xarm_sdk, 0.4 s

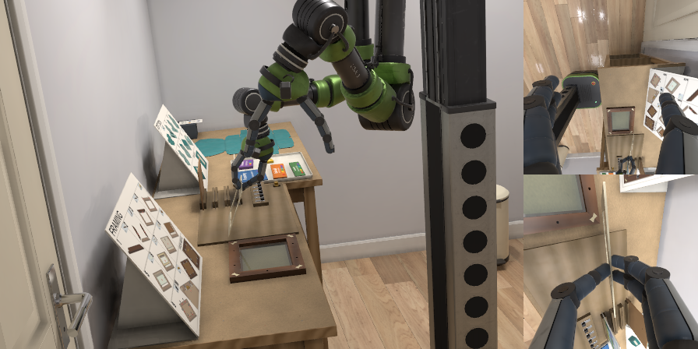R 454 -109 963, 48 -1 -88, 88 0 48, 0, tips 0 -7 145, 12 7 146, -12 6 147. L 358 497 1207, 2 2 -100, 99 -14 2, 126, tips 0 75 145, 12 -74 147, -12 -74 147. Base. Camera 447 1669 1502, -3 -96 -28, -99 6 -11
right.set_servo_cartesian([453.5, -109.1, 963.4, 151.2, 0.4, 89.6])
right.set_gripper_position(0)
right.move_thumb(0.0, -7.3, 145.1)
right.move_index(11.5, 7.0, 146.0)
right.move_middle(-11.5, 6.4, 146.8)
left.set_servo_cartesian([358.4, 496.7, 1207.0, 179.0, -1.2, 82.0])
left.set_gripper_position(850)
left.move_thumb(0.0, 75.2, 145.4)
left.move_index(11.5, -74.1, 146.5)
left.move_middle(-11.5, -74.1, 146.5)
base.move(0.0, 0.0, 0.0)

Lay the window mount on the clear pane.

right.set_servo_cartesian([430.8, -16.0, 959.4, 149.9, 0.0, 90.1])
right.set_gripper_position(1)
right.move_thumb(0.0, 2.0, 141.2)
right.move_index(11.5, -0.7, 142.3)
right.move_middle(-11.5, -2.9, 142.9)
left.set_servo_cartesian([358.4, 496.8, 1206.9, 179.0, -1.3, 82.0])
base.move(0.0, 0.1, 0.0)
